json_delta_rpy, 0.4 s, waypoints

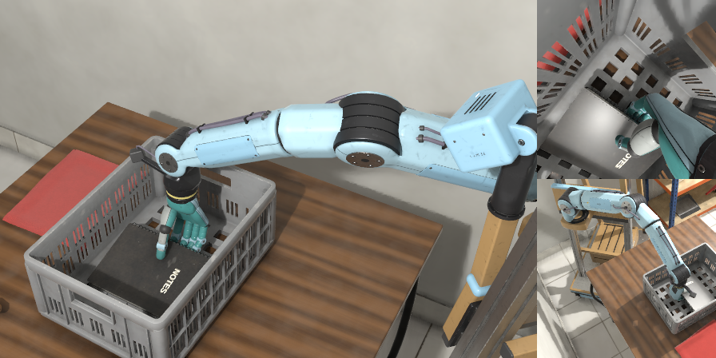R 534 639 783, -46 48 -75, 52 -54 -66, 25, tips 15 26 124, 22 66 126, 4 66 126, -12 66 122, -27 69 109. Camera -520 763 1935, 70 -22 -67, -29 -96 2

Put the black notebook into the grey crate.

{"arm": {"position": {"x": 16.5, "y": -17.2, "z": 42.4}, "rotation": {"roll": 0.6, "pitch": 0.8, "yaw": 0.0}, "grip": 0.37, "thumb": {"thumb_x": 0.5, "thumb_y": -3.3, "thumb_z": 0.0}, "index": {"index_x": -0.5, "index_y": 6.6, "index_z": -0.5}, "middle": {"middle_x": 0.0, "middle_y": 5.1, "middle_z": 0.0}, "ring": {"ring_x": -0.1, "ring_y": 6.5, "ring_z": 0.1}, "little": {"little_x": 0.2, "little_y": 5.7, "little_z": 0.0}}}
